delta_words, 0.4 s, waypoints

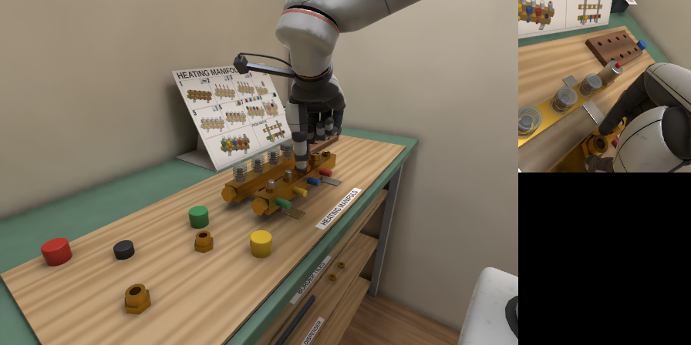R 94 227 584, 2 100 -1, 27 0 96, 16, tips 21 40 176, 21 94 177, 9 61 101, -14 58 91, -30 55 81. Base. Camera 321, -1 41 91, 100 2 0

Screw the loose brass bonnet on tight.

R up 1 near 2 ccw 37 tipleft 1t500501500i500500501m500500503r500500503l500500503 B500500500
